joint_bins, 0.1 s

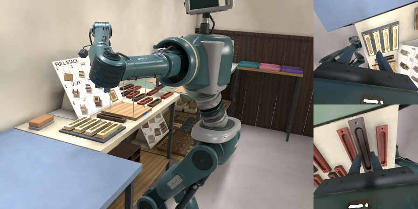R joints 86 69 -98 87 -91 79 -80, 464 -438 64, 0 0 -100, -99 -14 0, 30. L joints 91 86 -69 134 106 -105 -62, 290 330 224, 0 0 -100, 93 -37 0, 66. Torso joints 364. Base. Camera -401 1114 493, 47 -83 -30, -86 -51 6

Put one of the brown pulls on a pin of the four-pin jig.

129 128 129 129 128 130 128 47 128 128 128 128 128 128 128 153 128 128 128 128
